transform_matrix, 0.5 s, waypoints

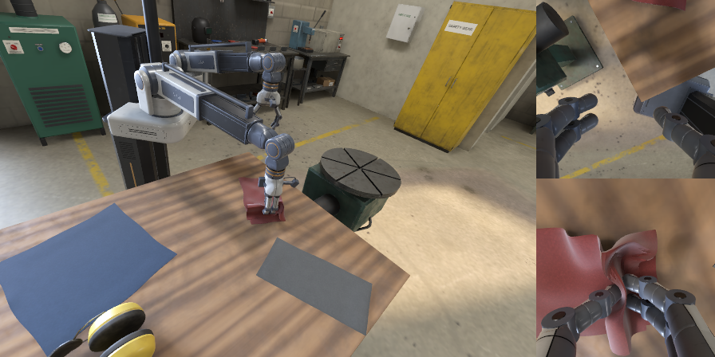R 540 -542 27, 0 -1 -100, 23 -97 1, 0, tips 0 -12 145, 12 4 146, -12 5 146. L 482 -188 172, 0 0 -100, -97 -25 0, 59, tips 0 39 146, 12 -37 147, -12 -37 147. Camera 499 -1153 609, 3 80 -60, 99 7 14
right matrix: 0.973 0.232 0.001 0.540 0.232 -0.973 -0.013 -0.542 -0.002 0.013 -1.000 0.027; gripper: 0.000; thumb: 0.000 -0.012 0.145; index: 0.012 0.004 0.146; middle: -0.012 0.005 0.146
left matrix: 0.247 -0.969 -0.003 0.482 -0.969 -0.247 -0.002 -0.188 0.002 0.004 -1.000 0.172; gripper: 0.059; thumb: 0.000 0.039 0.146; index: 0.012 -0.037 0.147; middle: -0.012 -0.037 0.147

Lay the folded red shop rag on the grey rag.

right matrix: 0.973 0.232 0.001 0.541 0.232 -0.973 -0.009 -0.546 -0.001 0.009 -1.000 0.074; thumb: 0.000 0.014 0.130; index: 0.012 -0.015 0.135; middle: -0.012 -0.015 0.135
left matrix: 0.247 -0.969 -0.003 0.482 -0.969 -0.247 -0.003 -0.188 0.002 0.004 -1.000 0.172; index: 0.012 -0.038 0.147
